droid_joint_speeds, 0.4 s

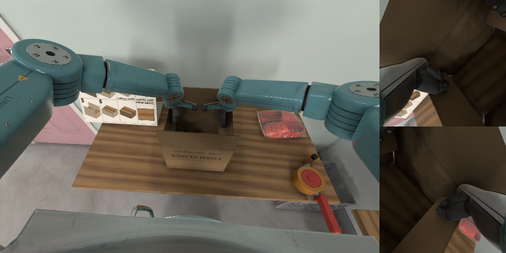R joints 79 17 -104 74 62 -68 63, 507 -109 975, -34 -15 -93, 94 0 -34, 0, tips 16 47 123, 22 52 125, 8 48 124. L joints 89 12 -121 73 74 -58 68, 508 101 976, -33 15 -93, -94 1 33, 0, tips 14 -46 123, 22 -51 126, 5 -50 123. Torso joints 469. Base. Head 4 54. Camera 99 5 1516, 59 4 -81, 7 -100 0

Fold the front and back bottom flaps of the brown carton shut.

[0.06, 0.28, 0.30, 0.40, 0.15, 0.09, 0.24, 1.00, 0.000, 0.000, 0.000, 0.000, 0.000, 0.000, 0.000, 0.000, 0.000, 0.18, 0.35, 0.27, 0.42, 0.16, 0.13, 0.16, 0.00, -0.007, 0.190, 0.026, 0.004, -0.161, 0.015, -0.001, -0.141, 0.004, 0.000, 0.000, 0.000, 0.000, 0.00, 0.00]
